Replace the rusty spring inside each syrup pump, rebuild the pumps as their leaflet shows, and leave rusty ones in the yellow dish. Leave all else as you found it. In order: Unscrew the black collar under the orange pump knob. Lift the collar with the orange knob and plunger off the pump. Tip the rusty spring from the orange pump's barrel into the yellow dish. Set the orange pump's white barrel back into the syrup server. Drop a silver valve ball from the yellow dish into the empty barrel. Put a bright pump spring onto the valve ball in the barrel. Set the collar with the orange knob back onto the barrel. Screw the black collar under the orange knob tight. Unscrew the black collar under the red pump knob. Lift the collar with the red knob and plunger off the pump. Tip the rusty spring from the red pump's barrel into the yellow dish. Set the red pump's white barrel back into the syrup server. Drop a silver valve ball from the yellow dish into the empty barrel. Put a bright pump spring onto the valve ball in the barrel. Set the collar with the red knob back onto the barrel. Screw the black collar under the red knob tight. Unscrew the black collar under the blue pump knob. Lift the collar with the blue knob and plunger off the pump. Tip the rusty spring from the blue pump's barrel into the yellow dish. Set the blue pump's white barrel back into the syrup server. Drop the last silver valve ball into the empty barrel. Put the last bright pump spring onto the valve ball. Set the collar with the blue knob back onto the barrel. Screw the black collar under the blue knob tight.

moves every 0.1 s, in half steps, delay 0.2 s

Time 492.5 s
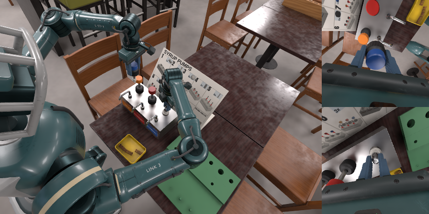C554 R521674373501600500550500413016e532622298 L480638398500600500441499419044e408596414

hold
hold
R500498500500500500518
R500488500
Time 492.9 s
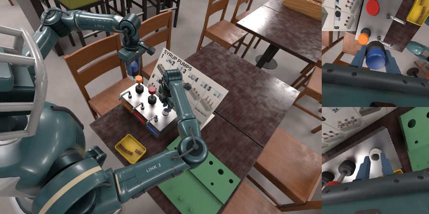C554 R521675373501600500550500413026e532622298 L480638398500600500441499419044e408596414

R500474500
R500450500
R504428497501500498500 L503500499
R509422487504498493500 L512500495
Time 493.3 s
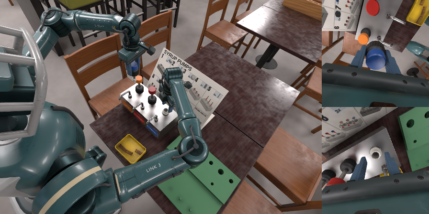C554 R521669373501600500550499413044e532620298 L480638398500600500441499419044e408596414

R520432470506498488500 L525500486
R537452449513498479500 L549500469
R550474431518496473500 L570500455
R559494418521496468500 L587500443
